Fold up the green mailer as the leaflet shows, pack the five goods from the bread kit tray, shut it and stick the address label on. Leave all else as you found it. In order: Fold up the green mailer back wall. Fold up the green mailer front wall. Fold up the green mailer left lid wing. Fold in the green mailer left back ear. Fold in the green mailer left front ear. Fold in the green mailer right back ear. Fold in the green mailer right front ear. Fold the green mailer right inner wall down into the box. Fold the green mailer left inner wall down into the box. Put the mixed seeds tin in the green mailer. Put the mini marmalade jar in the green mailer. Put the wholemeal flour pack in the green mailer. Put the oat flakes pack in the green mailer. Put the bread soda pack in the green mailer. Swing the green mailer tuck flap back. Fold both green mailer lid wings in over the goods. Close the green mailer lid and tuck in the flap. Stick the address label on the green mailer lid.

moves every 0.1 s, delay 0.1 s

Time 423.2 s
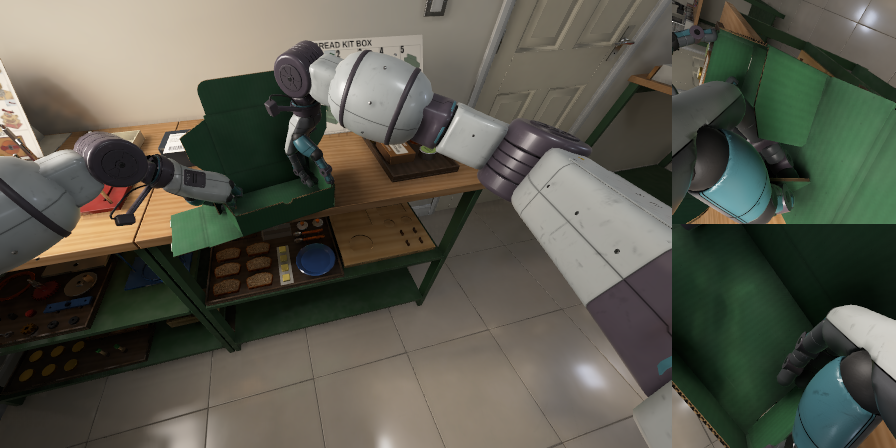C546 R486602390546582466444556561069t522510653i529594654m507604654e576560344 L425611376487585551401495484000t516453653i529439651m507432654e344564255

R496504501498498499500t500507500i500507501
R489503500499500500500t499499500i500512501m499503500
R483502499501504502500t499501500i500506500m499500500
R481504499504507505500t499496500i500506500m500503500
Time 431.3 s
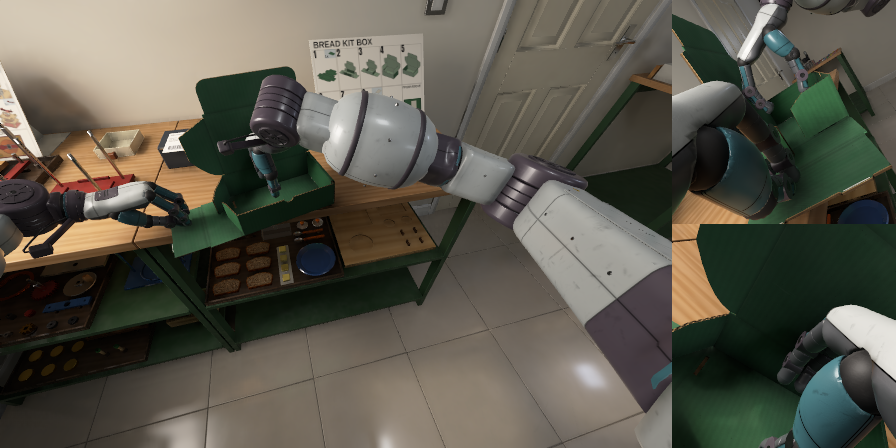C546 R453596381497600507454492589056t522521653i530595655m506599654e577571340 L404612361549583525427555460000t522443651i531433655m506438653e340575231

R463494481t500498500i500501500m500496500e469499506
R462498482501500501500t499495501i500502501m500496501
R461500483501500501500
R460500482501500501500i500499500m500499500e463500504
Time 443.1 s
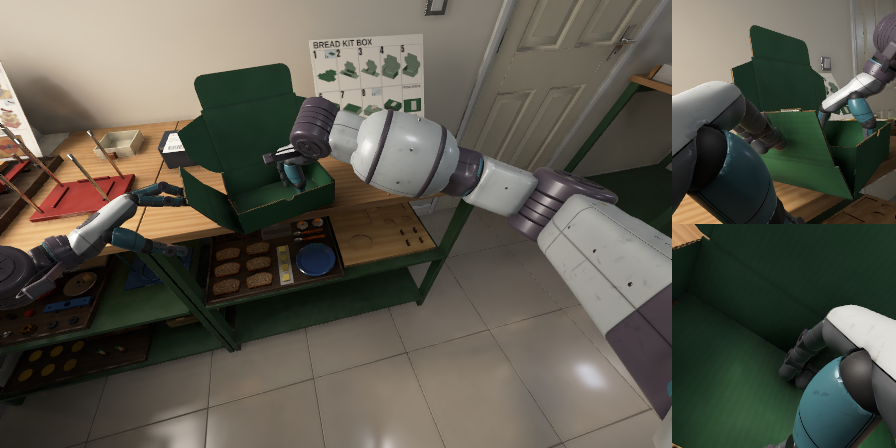C546 R470612390500600501453499588073t521511653i530604654m506604654e592576334 L414600349564567537482560422083t522489656i529390658m506380655e339583203

L504487523505512512500t500487499i500504500m500505500
L505487522505512512500t500498499i500499499
L508488522505512512500t501493498i500501498m500505500
L509489523505512512500t500499498i501497497
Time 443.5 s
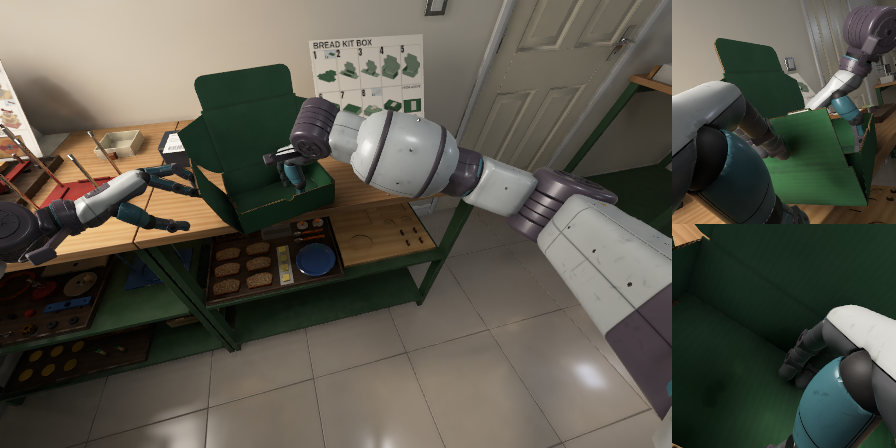C546 R470612390500600501453499588073t521511653i530604654m506604654e592576334 L416596356559574533463561430066t522478656i529399659m506385655e340585213

L510491524504512512500t501489497i501506496m500512499
L512492524503513511500t500491497m500512499
L514493522503513511500t500501499i500503498m500507499
L516495521503512511500t499511500i500499499m500504500
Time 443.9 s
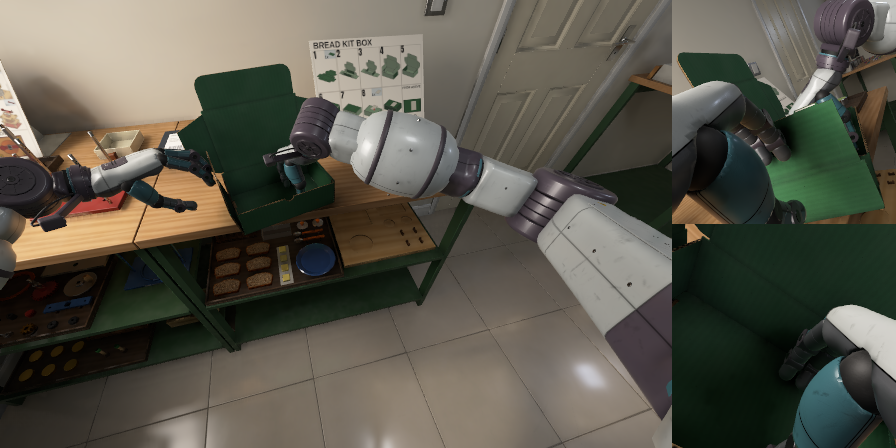C546 R470612390500600501453499588073t521511653i530604654m506604654e592576334 L420592365552581528442557442047t523468652i530404655m506398654e344587230

L517497520502511512500t499519501i500493499m500498500e509492541
L518499519500511513500t499509501i500499500m500504501
L519501519498509514500t500504500i500499500m500502501
L522504518495506515500t500496500i500502500
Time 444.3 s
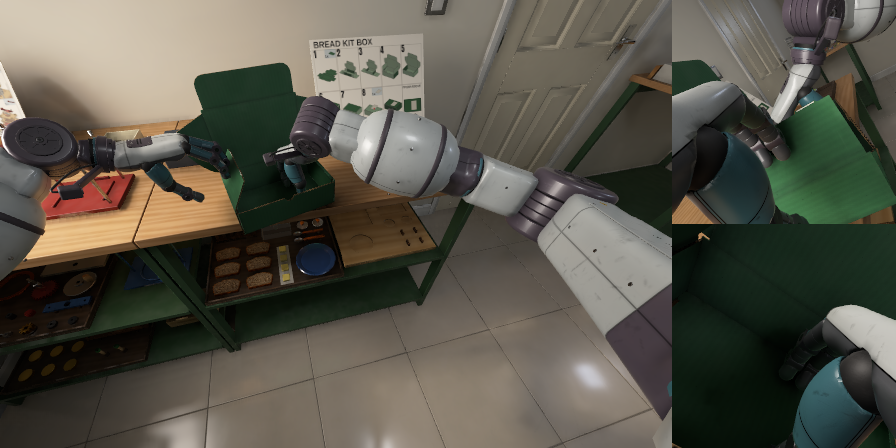C546 R470611390500600501453499588073t521511653i530604654m506604654e593576334 L427590371542588522425547454061t521483653i530404654m506400654e349585246

L523508516493503515500t500496500m500504500
L521511514492501515500t500493500i500503500m500501500
L516513511493500514500t501485498i500510499m500504499
L511511508494499512500t501481497i500513498m500504499
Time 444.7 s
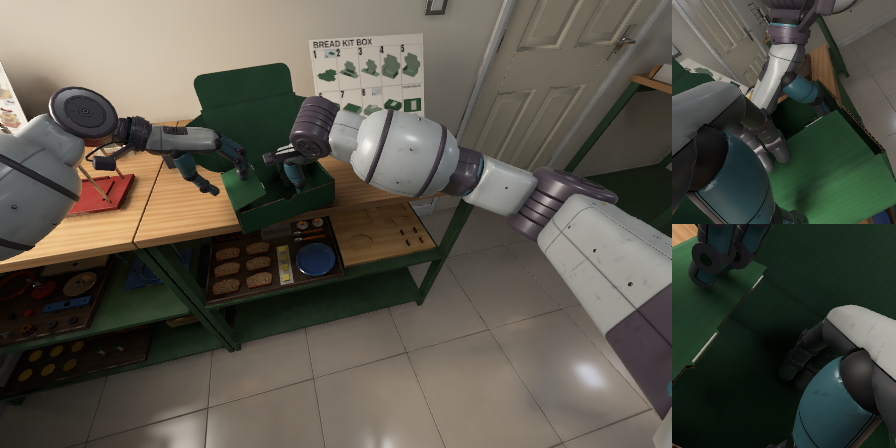C546 R470611390499600501453499588073t521511653i530604654m506604654e592576334 L434593376524596512415527455051t522478653i530406654m506406654e353579261

L506508505496500508500t502477495i500516497m500508498
L502505503t499505501i500496501m500501501
Lt499508501i500491502
Lt499509502i500488503
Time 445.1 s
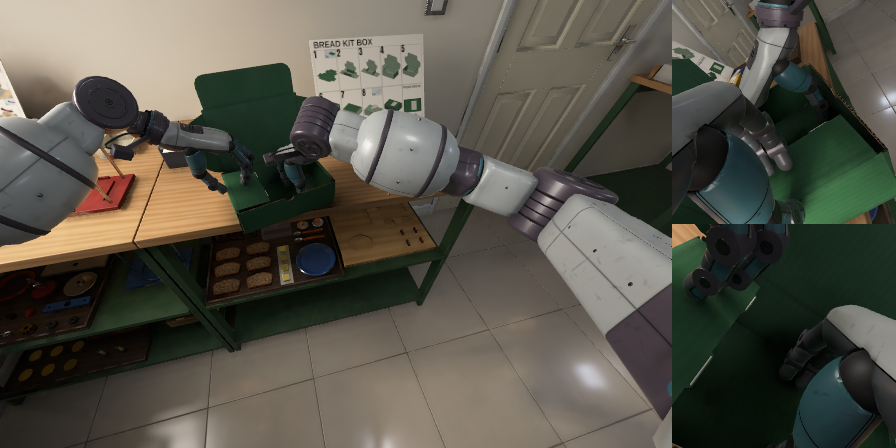C546 R470611390500600501453499588073t521511653i529604654m506604654e593576334 L436595377515599508413517454041t522473653i530413654m506409654e356576268

Li500491502
Lt500501500i500497500
Lt500498499i500502499
L500504502499499501500m500497501
L501505502t500498500i500503500m500499501
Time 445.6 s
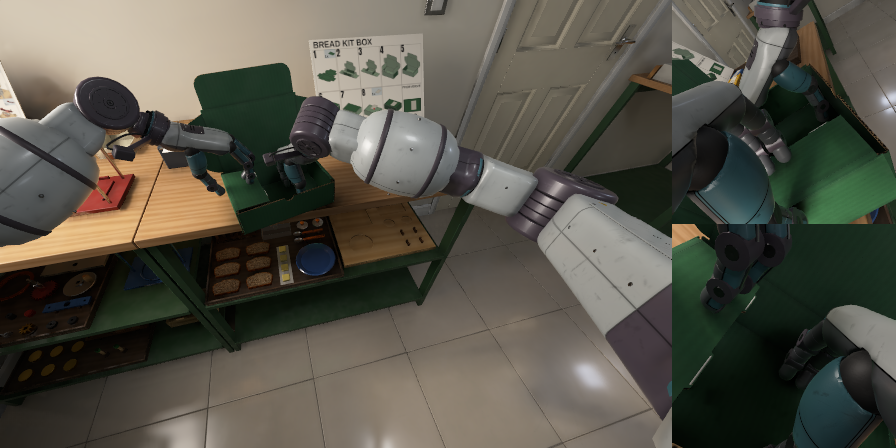C546 R470611390499600501453499588073t521511653i530604654m506604654e592576334 L436595378515599508413517454048t521476653i530406655m506410654e356576268

L501507502497500504500t500498500i500501500
L501510503496500506500t501494499i500504499m500501500
L501512503494500509500t501488498i500507499m500503500e505489512
L501514503494499510500t501482497i500511498m500505500
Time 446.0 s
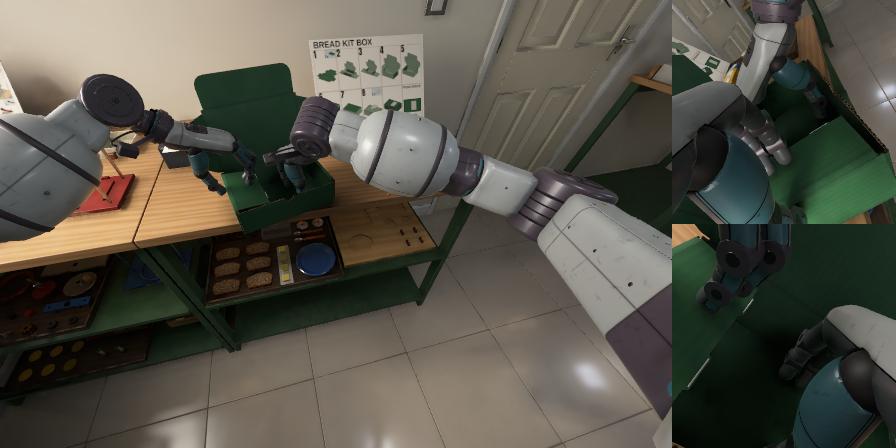C546 R470611390499600501453499588073t521511653i530604654m506604654e592576334 L436596378509599505412511453043t522474653i530410654m506411653e357573271

L500515503494500511500t501483497i500510498
L500518503493500511500t501483497m500505500
L500519503493500510500t501484497i500507499m500505500
R500514501 L501517503494500509500t501485496i500505499m500504499
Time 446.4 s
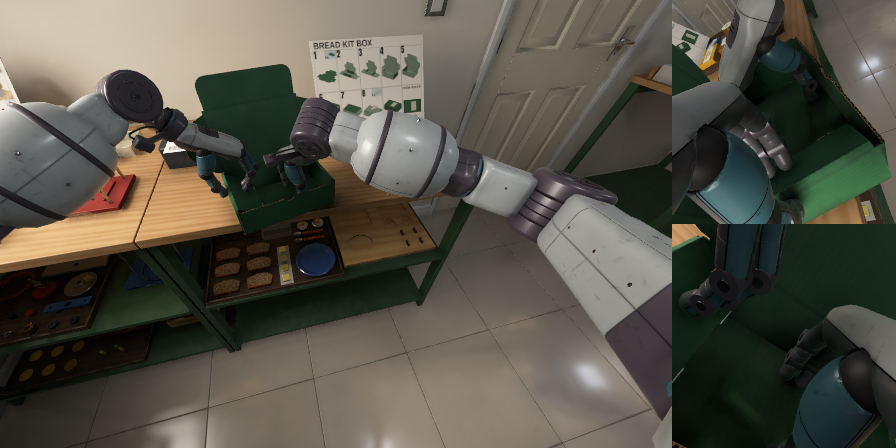C546 R470612391500600501453499588073t521511653i529604654m506604654e593576334 L435600378496600498412496452031t522468652i530418653m506415653e359571275

L500515502496500507500t501485497i500504500m500504500
L500514502497500505500t501485497i500504500m500504500
R500513501 L500512501m500503500
L500509501499500501500t501485496i500504499m500503499
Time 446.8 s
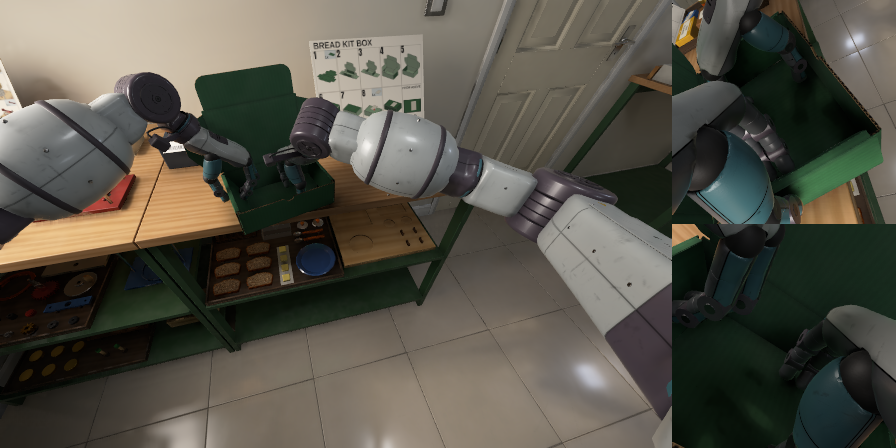C546 R470612391500600501453499588073t521511653i529604654m506604654e592576334 L434605377485599492413483453021t522463652i530423652m506420653e362569279

Lt501485496i500504499m500503499
Li500504499
hold
Lt501486497i500504500m500502500
